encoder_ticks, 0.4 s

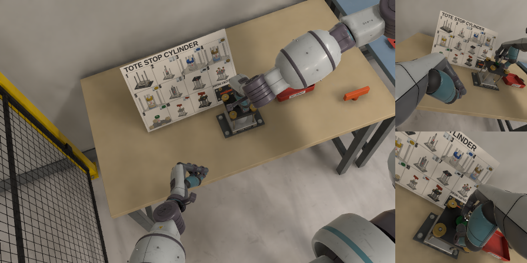R joints 122 21 -109 105 53 -79 105, 734 55 148, 0 0 -100, 97 -22 0, 11, tips 24 35 133, 27 77 135, 9 55 82. L joints -8 98 1 120 1 6 137, 578 315 143, 3 -77 -64, -100 -3 0, 0, tips 12 -55 151, 27 -55 152, 9 -54 92. Torso joints 452. Base. Camera 121 445 1350, 44 -14 -89, -52 -85 -12
3431,2287,803,3237,2654,1153,3246,11,24,35,133,27,77,135,9,55,82,1952,3168,2060,3416,2058,2119,3605,0,12,-55,151,27,-55,152,9,-54,92,452,0,0,2048

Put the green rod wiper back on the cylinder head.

3431,2288,803,3237,2653,1153,3246,8,24,36,133,27,76,135,9,56,79,1952,3168,2061,3416,2058,2119,3606,0,21,-51,153,25,-65,155,9,-54,93,452,0,0,2048
